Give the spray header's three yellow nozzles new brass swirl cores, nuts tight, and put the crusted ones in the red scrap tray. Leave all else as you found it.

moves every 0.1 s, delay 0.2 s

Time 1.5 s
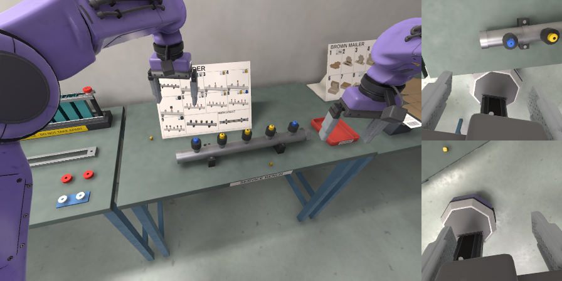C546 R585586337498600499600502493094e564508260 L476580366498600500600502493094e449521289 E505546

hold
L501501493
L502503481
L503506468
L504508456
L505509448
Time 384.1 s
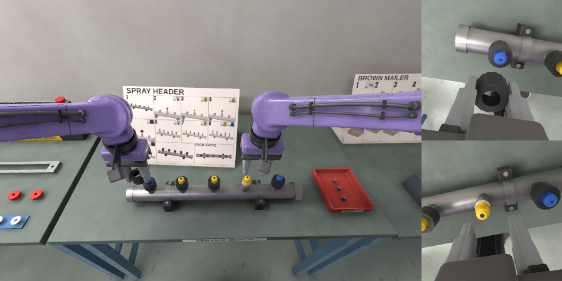C545 R537611330498600499600502501049e601532281 L454612323497600499600503502036e395529272 E500546

R567491485 L546500505500495499500e535492522
R568491485500500499510 L551499505501495499500
R568492484 L555499505501495499500
R567491484500500499509e539534456 L558499505501495499500e547494522
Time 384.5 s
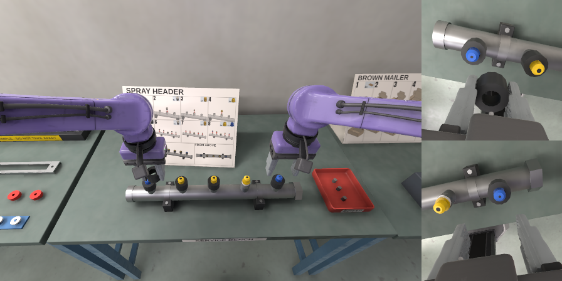C545 R554608326498600499600502500069e616537268 L465612324497600499600503506036e406526278 E500546

R565492484e537544459 L561500505500494500500
R562493485499499499508e533554464 L563500505500494499500
R558494486e527557469 L563500505500493499500
R555495488499500499505 L563500505500494499500
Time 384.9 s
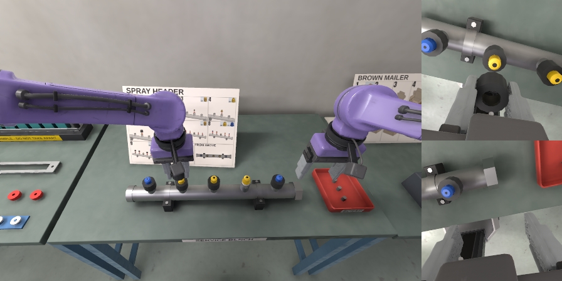C545 R574605322498600500600502500086e628550254 L483612326497600499599503512036e421524285 E500546

R549494489 L562499505500494499500
R543495490499500499503 L561500505500494499500e553509511
R534495492 L559500505501494499500
R527497494 L556501505501494500500
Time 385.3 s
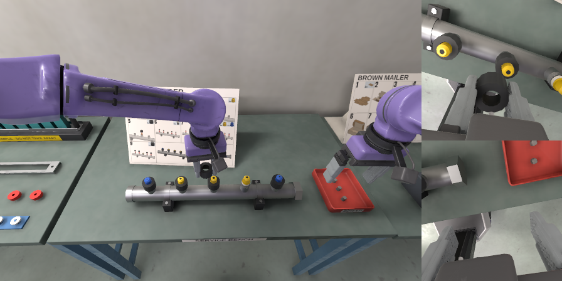C545 R591603318498600499600502501094e633565246 L502612328497600499598503519036e438526289 E500546

R517498496 L552502505501495500500e545515505
L547504505501495500500
L537510504500495499500
L527515503
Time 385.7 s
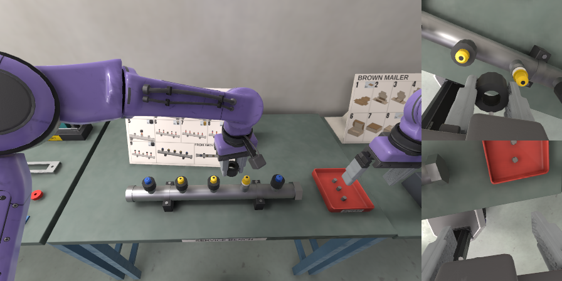C545 R599602316498600498600502501094e634570244 L521612330497600499597503525036e453530291 E500546

L515519502500497499500
L507518501
L502513501501498500500
L500507500
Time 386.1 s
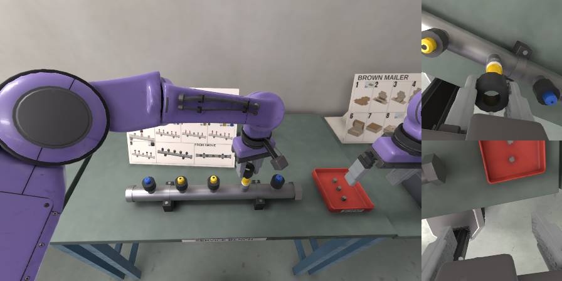C545 R599602316498600498600502501094e634570244 L528616330498600498596502529036e459534292 E500546

hold
hold
hold
L500502500
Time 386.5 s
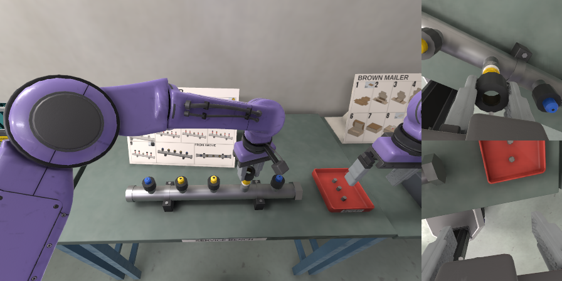C545 R599602316498600498600502501094e634570244 L529619330498600499595502530036e460535292 E500546

L499505500
L499509500
L499512500
L500514500
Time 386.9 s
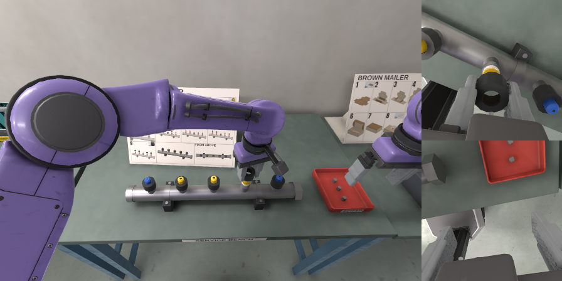C545 R599602316499600498600502501094e634570244 L528620331498600499595502530036e460535292 E500546

L500515500
L500514500e500508505
L499512500
L499511500
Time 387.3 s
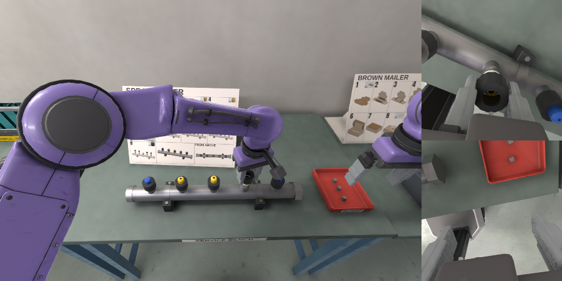C545 R599602316499600498600502501094e634570244 L528625330498600499595503530036e461537293 E500546

L499510500
L500509500
L500507500
L500507500
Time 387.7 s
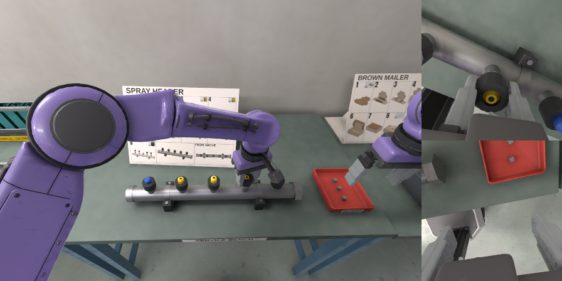C545 R599602316499600498600502501094e634570244 L528628331498600499595502530036e461539294 E500546

L500506500
hold
hold
hold
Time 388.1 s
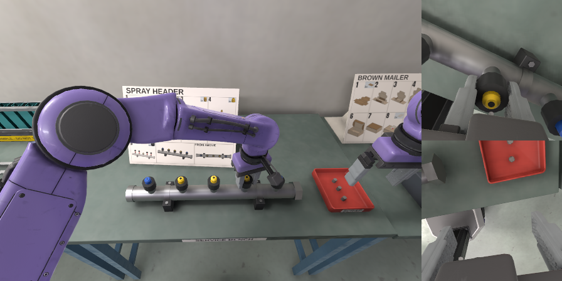C545 R599602316499600498600501501094e634570244 L529630331498600499595502530036e462540295 E500546

L500502500500509500500
L500502500500520500500
L500502500500535500500
L500502501500547500500e488514512
L500502501500556500500
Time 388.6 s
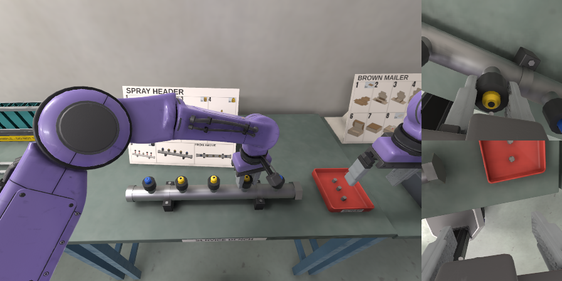C545 R599602316499600498600502501094e634570244 L528630330498600500599502514036e461540296 E500546

L500502501500560500500
L500502501500561500500e487520513
L500502501500561500500
L500502501500562500500
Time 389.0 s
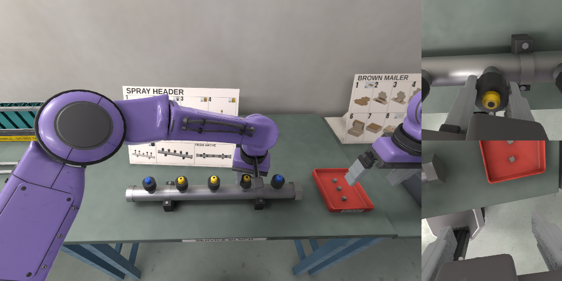C545 R599602316499600498600502501094e634570244 L527630330498600501590502456036e456545300 E500546

L501502500500562500500e489522511
L501502500500562500500
L501502500500562500500
L501502500500562500500e492522508
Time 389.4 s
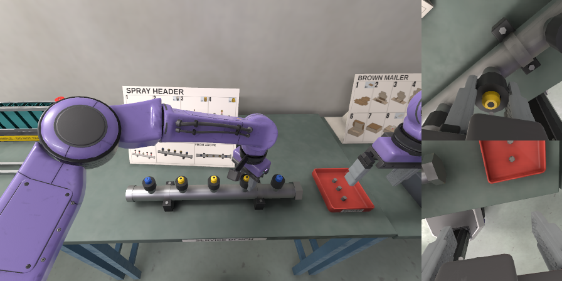C545 R599602316499600498600501501094e634570244 L526630331499600502545502411036e453551303 E500546

L501502500500562500500
L501502500500562500500
L501502500500562500500e494522506
L501502500500562500500
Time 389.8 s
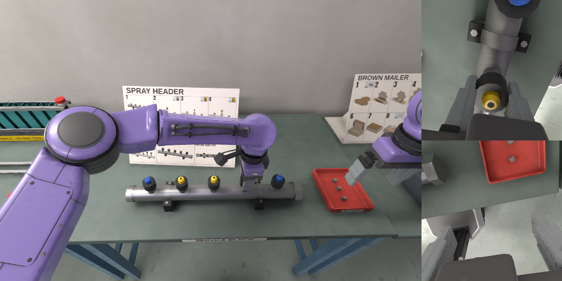C545 R599602316499600498600501501094e634570244 L526629332500600502489502401036e450557305 E500546

L501502499500562500500e495523505
L501502499500562500500
L501502499500562500500e496522504
L501502499500562500500
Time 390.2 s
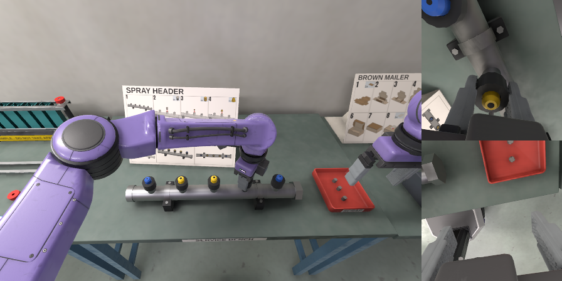C545 R599601316499600498600501501094e634570244 L526629333501600502431502428036e449563306 E500546

L501502499500561500500e498522503
L500502499500561500500
L500502499500562500500e498522502
L500502499500562500500
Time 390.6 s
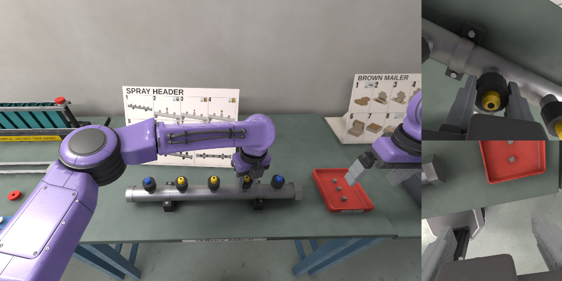C545 R599602316498600498600502501094e634570244 L527630334502600500400502492036e448570307 E500546

L500502499500562500500e498521500
R500500500 L500502499500562500500
L500502499500562500500e500521499
Re500503501 L500502499500562500500
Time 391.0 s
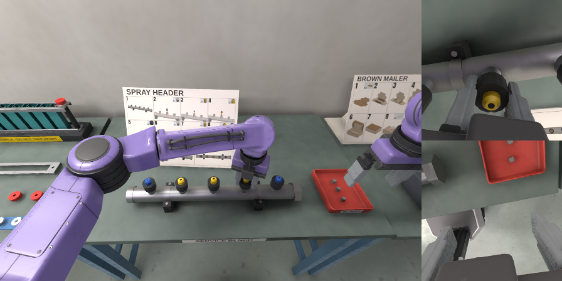C545 R599603316498600498600502501094e634571243 L528631334502600499416502554036e447576307 E500546

L500502499500560500500
L499502499500553500500
L499502500500543500500
L499502500500528500500
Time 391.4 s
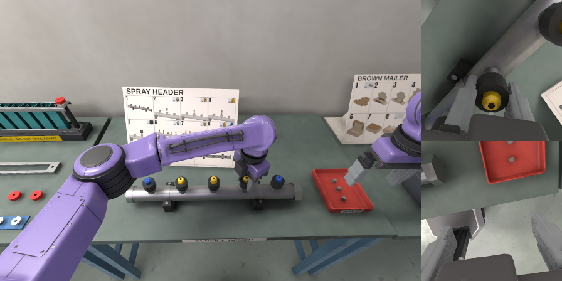C545 R600602316498600498600502501094e634570244 L529630333501600498458502591036e448581307 E500546

hold
hold
hold
hold
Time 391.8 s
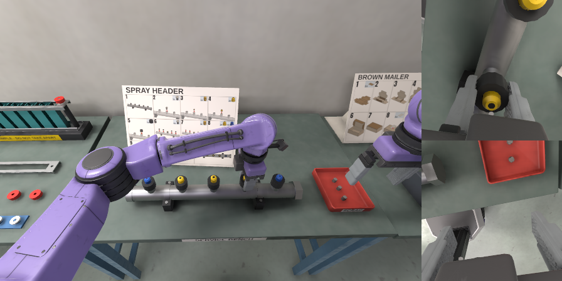C545 R600601316498600498600502501094e634570244 L529629333501600498487502599036e448582307 E500546

hold
L499502500500500500516
hold
hold
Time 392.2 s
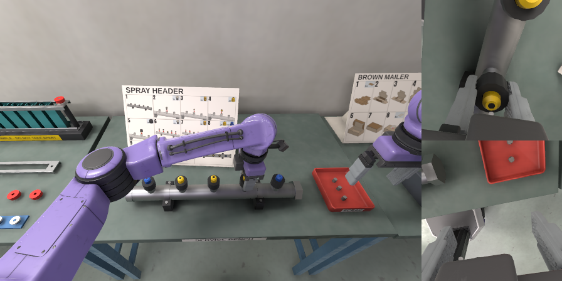C545 R600601316498600498600502501094e634570244 L529629333501600498488502599039e448582307 E500546

hold
hold
hold
L500500500500490500500
L500500500500478500500
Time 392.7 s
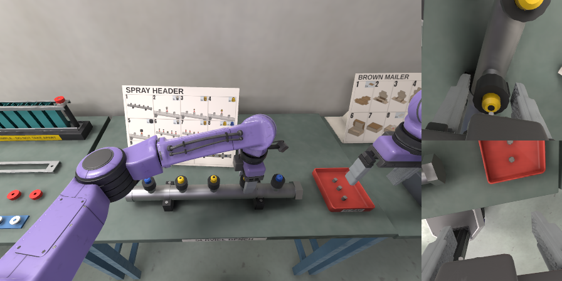C545 R600601316498600498600502501094e634570244 L529630333501600498488502599052e448582307 E500546

L500499500500460500500e500490501
L500499500500446500500
L500499500500436500500e500484501
L500499500500432500500
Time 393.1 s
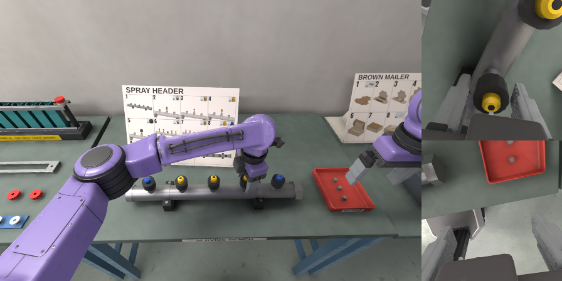C545 R600601316499600498600502501094e634570244 L529630333501600498456502590052e448579307 E500546

L499500500500430500500e500480501
L499500500500430500500
L499500500500430500500e500480499
L500500500500430500500
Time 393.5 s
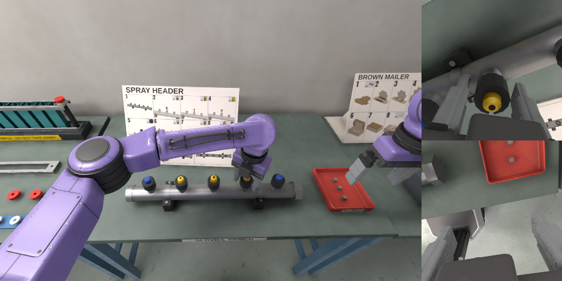C545 R600602316498600498600502501094e634570244 L528631334502600499407502538052e447574307 E500546

L500499500500429500500e502480498
L500498500500429500500
L500499500500429500500e504479497
L500500499500430500500
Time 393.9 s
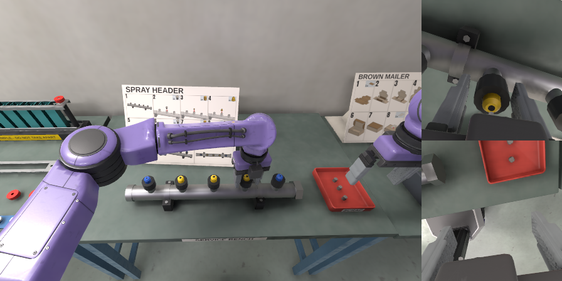C545 R600601316499600498600501501094e634570244 L526630334502600501411502455052e448566307 E500546

L500500500500430500500e505479496
L500499501500430500500
L500499501500429500500e507478494
L499499500500429500500
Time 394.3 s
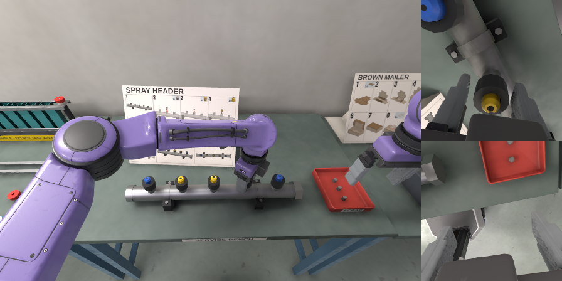C545 R600602316499600498600502501094e634570244 L526630333501600502456502410052e450560306 E500546

L500499500500429500500e508479492
L499499500500430500500
L500500500500430500500
L500500500500430500500e511479490
